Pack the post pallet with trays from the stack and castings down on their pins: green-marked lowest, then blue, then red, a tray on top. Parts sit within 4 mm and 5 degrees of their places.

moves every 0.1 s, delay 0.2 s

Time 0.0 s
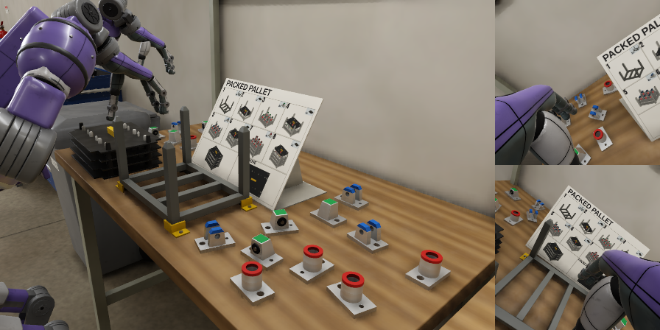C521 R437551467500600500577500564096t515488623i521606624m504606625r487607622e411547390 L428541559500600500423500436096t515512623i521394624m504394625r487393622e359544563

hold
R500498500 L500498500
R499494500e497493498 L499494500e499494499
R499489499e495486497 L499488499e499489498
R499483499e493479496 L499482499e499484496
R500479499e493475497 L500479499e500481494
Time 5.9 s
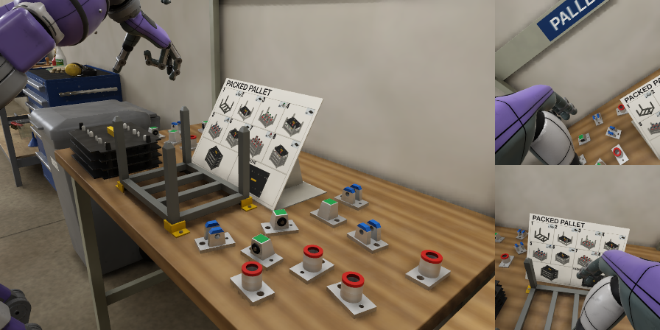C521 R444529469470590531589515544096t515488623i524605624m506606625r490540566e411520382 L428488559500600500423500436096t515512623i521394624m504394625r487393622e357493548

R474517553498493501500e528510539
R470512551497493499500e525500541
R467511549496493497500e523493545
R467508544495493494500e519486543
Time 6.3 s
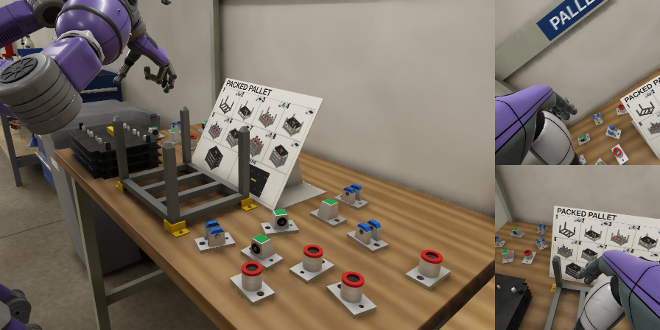C521 R435538489461588528584521550096t515488623i524605624m506606625r490540566e423528397 L428488559500600500423500436096t515512623i521394624m504394625r487393622e357493548

R468507539494493492500e515479542
R469506534494494490500e511473541
R472507528494495489500e507472538
R477506521494496489500e503473534
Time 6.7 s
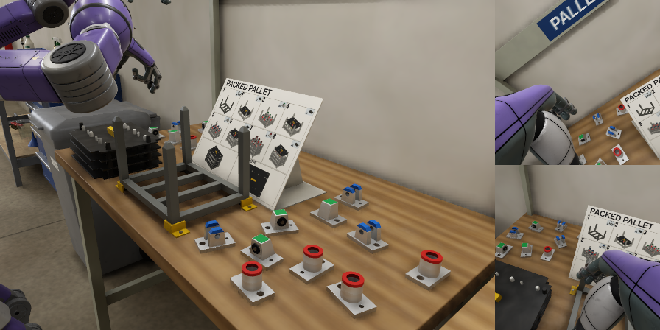C521 R422542508466592518580519557096t515488623i524605624m506606625r490540566e431522416 L428488559500600500423500436096t515512623i521394624m504394625r487393622e357493548

R481505516495497488500e500472529
R486505513495497488500e497470526
R490505509495498489500e497475521
R493504506496499490500e494476518
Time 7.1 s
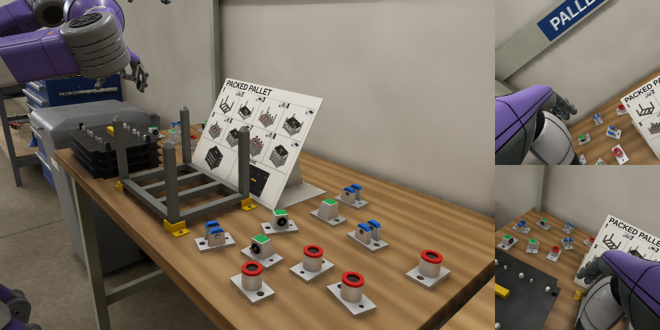C521 R412545517481598508579511561096t515488623i524605624m506606625r490540566e433511430 L428488559500600500423500436096t515512623i521394624m504394625r487393622e357493548

R495502504498500491500e495481513
R497503502498500493500e495485511
R499500502498500495500
hold
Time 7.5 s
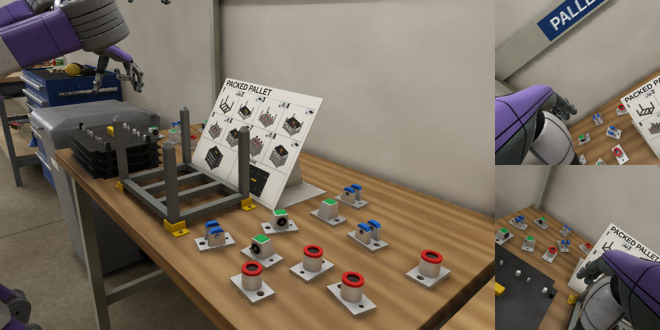C521 R410547520495600501579503562096t515488623i524605624m506606625r490540566e431501438 L428488559500600500423500436096t515512623i521394624m504394625r487393622e357493547

R500501500500500499500
hold
hold
hold
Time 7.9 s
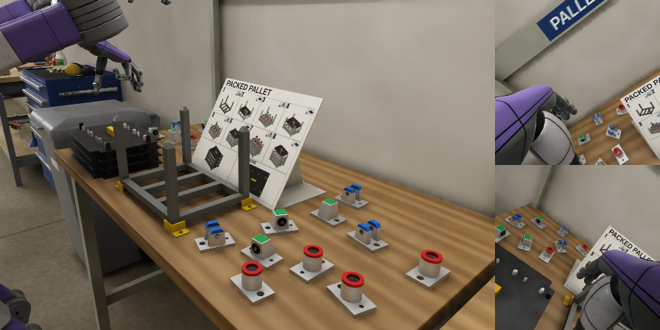C521 R410547520500600500579500561096t515488623i524605624m506606625r490540566e430498440 L428488559500600500423500436096t515512623i521394624m504394625r487393622e357493548

R493510513t500503501i500494501m500497500 L486506507500501500500e491511522
R487520526t500508501i500488501m500491500e497501535 L472513513500502499500e480518545
R481528537t500512501i500486501m500488500 L460521521500503500500e465519556
R479529541500501500500t500511501i500488500m500488500 L455522523500504500500e457516554
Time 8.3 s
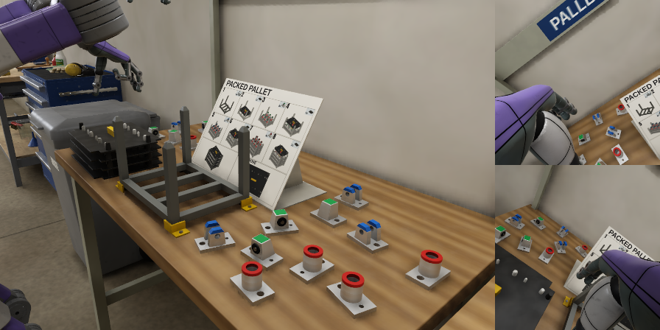C521 R409548521500600501579500561096t515488623i524604625m506606625r490540566e430499442 L427489559500600500423500436096t515512623i521394624m504394625r487393622e356494550

R478531541500501500500t500511500i500489500m500488500 L454523521499505501500e453515548
R479532541t500512500i500489500m500488500 L453524520499505501500e449515543
R480531539t500511500i500489500m500488500 L454524520499504501500e443510537
R481528537501501500500t500511500i500488500m500488500 L454522521499504501500e438506531
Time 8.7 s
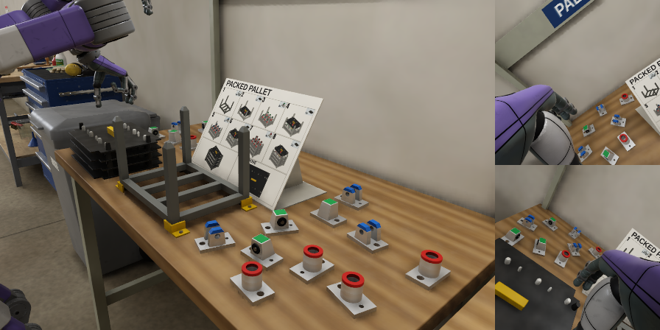C521 R401561538500600499579500561073t515502625i524587626m506591625r490540566e427501463 L409497568501600501420502440096t515512623i521394624m504394625r487393622e340502572

R483523531t500510500i500495500m500488500 L453522521499504501500e435503525
R488516522t500510500i500495500m501495500 L454522520499505500500e438509519
R494509511t500503500m501496500 L455522520499505500500e444517514
R498505503500500500500t500503500m500498500 L454524521499504501500e446521510
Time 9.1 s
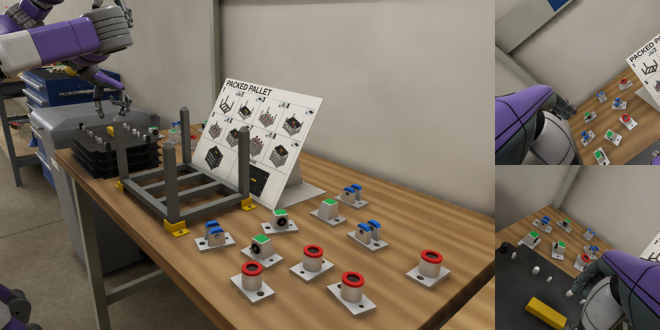C521 R393572553500600499580501560045t515515625i524574626m506576625r490540566e421508481 L390507577500600501416501445096t515512623i521394624m504394625r487393622e315506586

Rt500502499i500498499 L454522521500504501500
Rt501511498i499494499m500494499r500500498 L455523521500504501500
R500499500t500502500i500499500m500499500r500499500 L454523521500504500500
Ri500501500m500501500r500500501 L455522520499504500500
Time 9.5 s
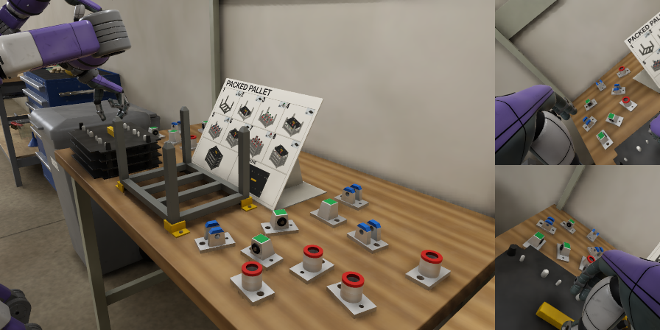C521 R391575556500600500580500560036t515521624i524571625m506572625r490540566e419510484 L372516585500600501413501451096t515512623i521394624m504394625r487393622e292513590

Rr500500501 L454522521499504500500
Ri500502500 L456522520500504500500
Rt500499500 L457521520500504500500
L459520519500504501500
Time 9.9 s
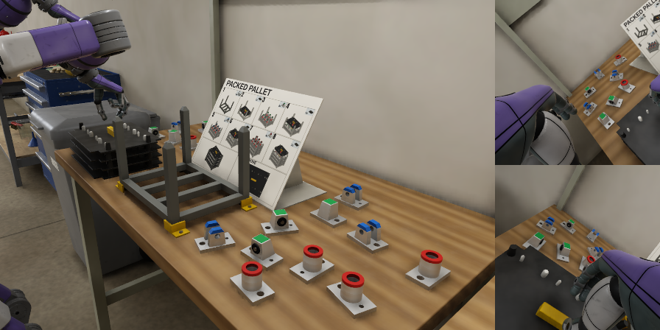C521 R391575556500600500580500560033t515523624i524571625m506571625r490540566e419510484 L353526593501600500410501456096t515512623i521394624m504394625r487393622e269520586

L468516515
L476513511500502500500
L487507506
hold
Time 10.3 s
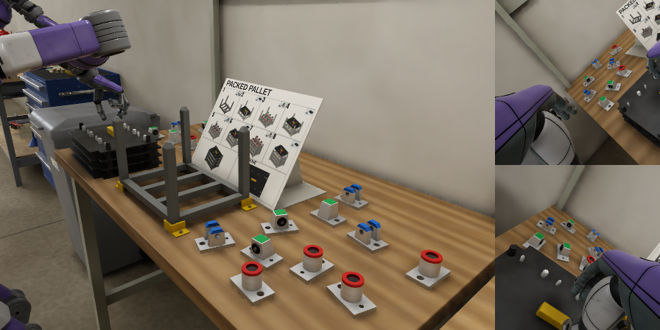C521 R391574556500600500580500560034t515522624i524571625m506572625r490540566e419510484 L336534601501600501408501460096t515512623i521394624m504394625r487393622e250521577

hold
hold
R501512500
R501523500
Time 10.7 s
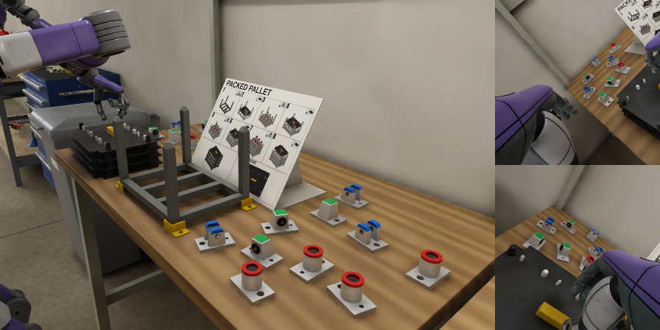C521 R391575556500600500580500560034t515522624i524571625m506572625r490540566e419510484 L333536602501600500408501462096t515512623i521394624m504394625r487393622e246520574

R500528500
R500523501
R500517500
R500511500
